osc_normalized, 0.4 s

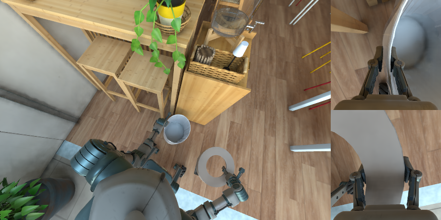R 443 -414 394, 44 4 -90, 8 -100 0, 57. L 501 197 271, 36 -1 -93, 0 -100 1, 11. Base. Head 37 69. Camera 260 32 1359, 29 22 -93, 60 -80 0

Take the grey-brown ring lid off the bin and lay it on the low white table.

[0.000, 0.000, 0.000, 0.000, 0.000, 0.000, 0.00, -0.097, -0.015, 0.508, -0.006, -0.003, -0.020, 1.00, 0.000, 0.000, 0.000, 0.000, 0.000]
